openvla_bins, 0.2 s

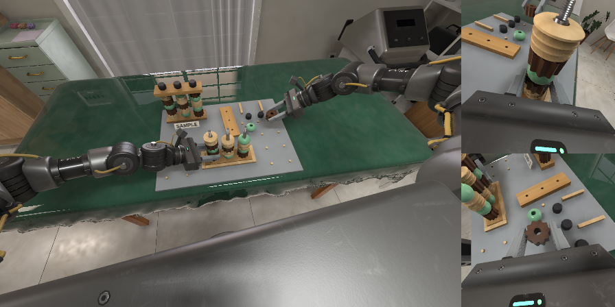R 169 -160 703, -77 33 55, 3 -84 54, 45. L -63 -7 636, 83 -8 55, 40 77 -49, 45. Camera 601, 0 -54 -84

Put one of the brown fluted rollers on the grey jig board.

130 135 142 128 128 128 99 128 128 128 128 128 128 80
